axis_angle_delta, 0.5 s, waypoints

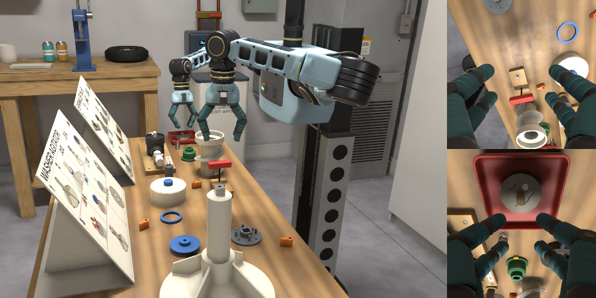R 365 -266 73, 0 21 -98, -100 0 0, 32, tips 18 -24 131, 19 24 131, -19 23 131, -19 -24 131. L 370 299 229, 0 0 -100, 97 -25 0, 59, tips 19 38 131, 19 -38 131, -19 -38 131, -19 38 131. Base. Camera 636 1230 568, -26 -89 -37, -96 27 2

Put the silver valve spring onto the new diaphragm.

right position: 3.3 8.2 -0.9; gripper: 3.2; thumb: 0.0 0.1 0.0; index: 0.0 0.0 0.0; middle: 0.0 0.0 0.0; ring: 0.0 0.0 0.0
left position: 0.0 0.0 0.0; gripper: 6.0; thumb: 0.0 0.0 0.0; index: 0.0 0.0 0.0; middle: 0.0 0.0 0.0; ring: 0.0 0.0 0.0
base: 0.0 0.0 0.0
